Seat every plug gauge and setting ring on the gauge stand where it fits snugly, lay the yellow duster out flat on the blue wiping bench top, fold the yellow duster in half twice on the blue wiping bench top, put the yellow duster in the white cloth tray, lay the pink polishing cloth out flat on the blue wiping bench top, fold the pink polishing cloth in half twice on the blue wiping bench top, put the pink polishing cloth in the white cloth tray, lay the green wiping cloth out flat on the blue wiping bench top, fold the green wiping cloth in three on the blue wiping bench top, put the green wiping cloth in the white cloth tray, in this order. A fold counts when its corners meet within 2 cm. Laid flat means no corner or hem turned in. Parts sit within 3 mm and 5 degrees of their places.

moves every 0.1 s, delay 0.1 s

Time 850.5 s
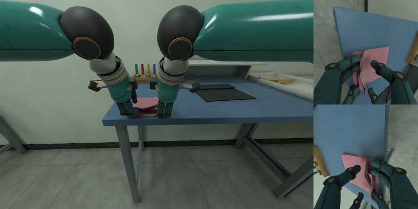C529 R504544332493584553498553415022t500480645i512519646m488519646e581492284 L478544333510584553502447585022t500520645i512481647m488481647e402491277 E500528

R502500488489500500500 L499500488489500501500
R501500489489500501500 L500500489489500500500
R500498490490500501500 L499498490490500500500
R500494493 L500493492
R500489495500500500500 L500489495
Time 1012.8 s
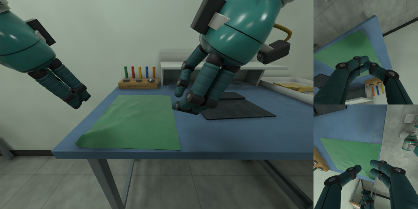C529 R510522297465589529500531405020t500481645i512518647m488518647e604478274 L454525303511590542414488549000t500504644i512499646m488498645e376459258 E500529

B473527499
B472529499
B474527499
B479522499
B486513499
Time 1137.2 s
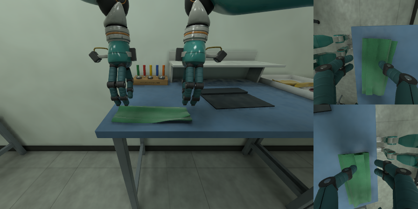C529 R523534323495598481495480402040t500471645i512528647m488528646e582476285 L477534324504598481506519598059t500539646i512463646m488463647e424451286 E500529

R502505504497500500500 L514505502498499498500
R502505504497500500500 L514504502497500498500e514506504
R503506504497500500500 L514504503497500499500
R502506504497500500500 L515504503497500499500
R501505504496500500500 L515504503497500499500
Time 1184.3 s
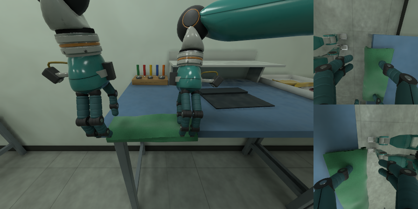C529 R517546306495595470500470405060t500461645i512538647m488538646e583484284 L470540302506600507500493600059t500539646i512462646m488463647e409439278 E500529

Rt500499500 L500500491516500500500
L500500492515500499500
L500502493515500499500
L500502494516500500500
L501502494516501500500
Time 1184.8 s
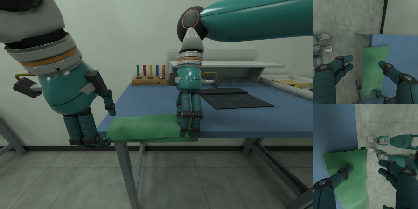C529 R517546306495595470500470405060t500461645i512538647m488538646e583484284 L470540298506593536500464593059t500539646i512462646m488462647e409437277 E500529

L501502493515501499500
L500503493515500499500
Rt500499501 L500504494516500500500
L501506494516500500500e525515514
L500508495516500499500e558495516
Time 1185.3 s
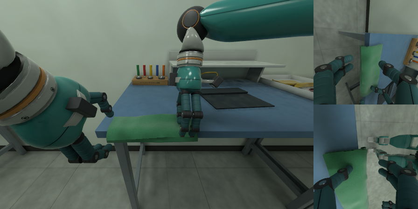C529 R517546306495595470500470405060t500461646i512538647m488538646e583484284 L470541295508577563500437577059t500539646i512462646m488462647e415448283 E500529

L500510498515501499500e571493515
Re500499501 L500515500513500500500e551516512
L499519501511499500500
Rt500499500 L499521503509500500500
L500521505507500500500
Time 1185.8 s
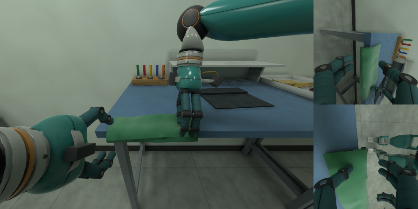C529 R517546306495595470500470405060t500461646i512538647m488538646e583483284 L470548295509562578500422562059t500539646i512462646m488462647e436453288 E500529

L500518509507500500500e498530502
L499513512506500500500e488527500
L499507517506500500500e482519499
L500503519506500500500e483512499
L500500516505500500500e486507498
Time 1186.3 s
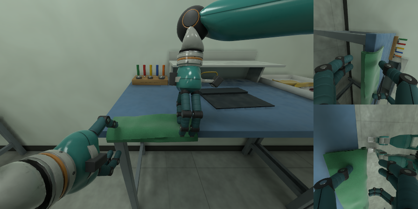C529 R517546306495595470500470405060t500461645i512538647m488538646e583483284 L470555302509552585500415552059t500539646i512462646m488462647e434468289 E500529

L499500511503500500500
Rt500498500 Le494502499
hold
hold
hold
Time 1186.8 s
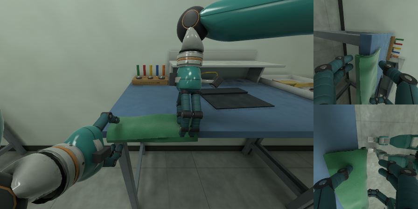C529 R517546306495595470500470405060t500461645i512538647m488538646e583483284 L470555305509548587500413548059t500539646i512462646m488462647e429470289 E500529

L501498502e496500500
L501496504501500500500e492501499
L500495504
L499493504501500500500e490499498
L500493503e488500498
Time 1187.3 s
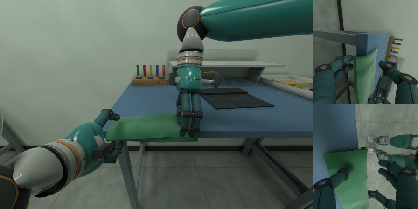C529 R517546306495595470500470405060t500461645i512538647m488538646e583483284 L470553307509547588500412548059t500539646i512462646m488462647e427470288 E500529

Rt500498501 L500493502e489500498
L500492501e491499498
L500492499e491500498
L500492497
L501493496
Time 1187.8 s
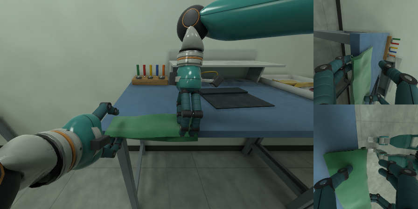C529 R517546306495595470500470405060t500461646i512538647m488538646e583483284 L470548307509547588500412547059t500539646i512462646m488462647e421470287 E500529

L501493498
L500494500
hold
Rt500498500
hold
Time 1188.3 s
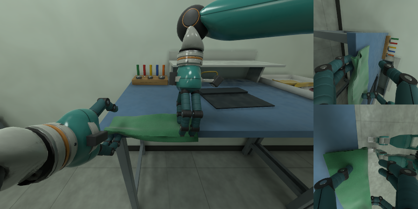C529 R517546306495595470500470405060t500461646i512538647m488538646e583483284 L470546306509547588500412547059t500539646i512462646m488462647e420468287 E500529

hold
L500500498
L500499496
L500499495
L500499495
L500500495
L500500495
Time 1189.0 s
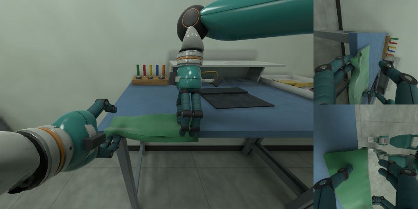C529 R517546306495595470500470405060t500461645i512538647m488538646e583483284 L470545304509547588500412547059t500539646i512462646m488462647e421469287 E500529

L500500495
L500500495
hold
hold
hold
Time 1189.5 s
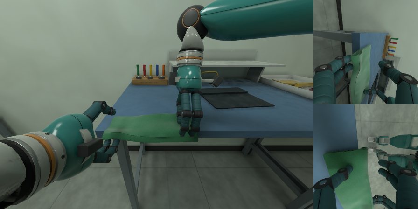C529 R517546306495595470500470405060t500461645i512538647m488538646e583483284 L470545302509547588500412547059t500539646i512462646m488462647e421470287 E500529

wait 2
L500502499t500494500i500506500m500506500
L500504498t500488500i500512500m500512500
L500508496t500488500i500512500m500512500
L500511495t500488500i500512500m500513500
L501510495t500488500i500512500m500512500
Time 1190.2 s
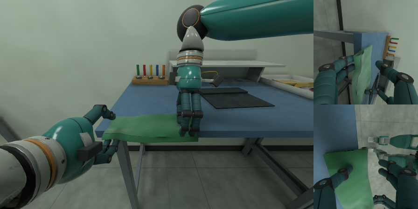C529 R517546306495595470500470405060t500461645i512538647m488538646e583483284 L470548301509547588500412547038t500528646i512473647m488473647e422473287 E500529

L500506497t500495499i500503500m500504499
L500503499t500497500i500502500m500503500
Lt500497499i500502499m500503499
Lt500491497i500507498m500508498
Lt500498500i500501500m500501500
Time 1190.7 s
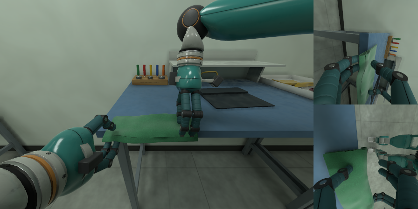C529 R517546306495595470500470405060t500461645i512538647m488538646e583483284 L470550299509547588500412547022t500520645i512480647m488481647e422475287 E500529

Lt500495498i500504499m500504499
Lt500503502i500500501m500498501
hold
L500500500
L500500501
L500500503
L500501505
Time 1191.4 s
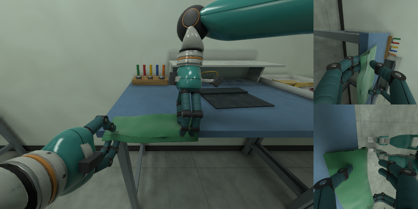C529 R517546306495595470500470405060t500461645i512538647m488538646e583483284 L470550300509547588500412547017t500518646i512483646m488483646e422475287 E500529

L499501506
L499500506
L500500506
L500501506
L500500506
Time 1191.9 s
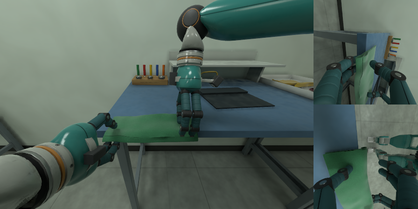C529 R517546306495595470500470405060t500461645i512538647m488538646e583483284 L470550303509547588500412547017t500518646i512483646m488483646e422474287 E500529

L500500504
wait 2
L500500500
hold
Lt500494500i500505500m500505500
hold
L500500499t500494500i500505500m500505500
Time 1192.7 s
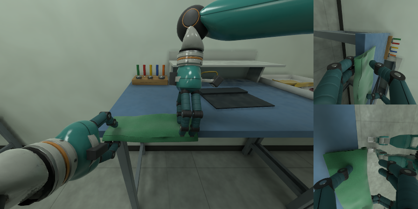C529 R517546306495595470500470405060t500461645i512538647m488538646e583483284 L470550304509547588500412547010t500514646i512486647m488486647e421473287 E500529

Lt500494500i500505500m500505500
Lt500494500i500505500m500505500
Lt500494500i500505500m500505500
Lt500494499i500505500m500505500
L500501499t500497499i500506500m500506500
L500502498i500507499m500508499
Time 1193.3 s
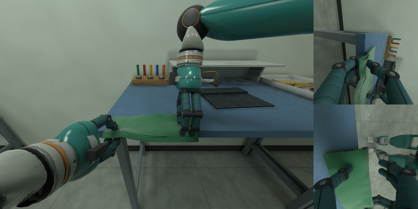C529 R517546306495595470500470405060t500461645i512538647m488538646e583483284 L470550304509547588500412547001t500509647i512491648m488490648e421473287 E500529

Li500508498m500509498
Lt500493497i500505498m500505498
L501500500t500488496i500506497m500507497
Lt500485494i500509496m500509496
L500500500
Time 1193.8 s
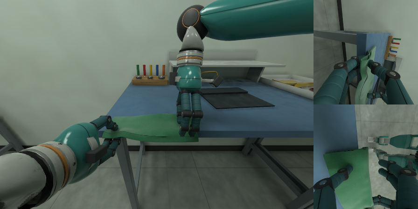C529 R517546306495595470500470405060t500461645i512538647m488538646e583483284 L470550303509547588500412547000t500510648i512493648m488493648e421474287 E500529

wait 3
R501497500
R502493500500500500500
R507489499503500500500
R511488498507500500500t500501500
R511490497511500501500
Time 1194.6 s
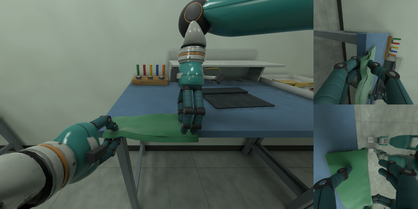C529 R519543306496596472500472404061t500459646i512538647m488538646e585482284 L470550303509547588500412547000t500510647i512493648m488493648e421474287 E500529

R509494495514500501500
R505497494515500500500
R502498493515500500500
R501499492515500501500
R501500491514500501500
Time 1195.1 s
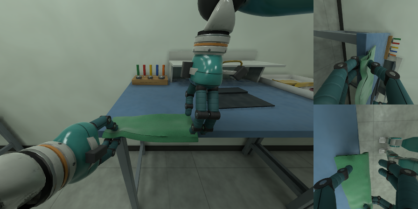C529 R523540304495600500500500400061t500460646i512538647m488538646e597478279 L470550303509547588500412547000t500510647i512493648m488493648e421474287 E500529

R500500491514500500500e508495495
R499499491515500500500
R499498492515500501500
R501501492515500501500
R501500493515500500500
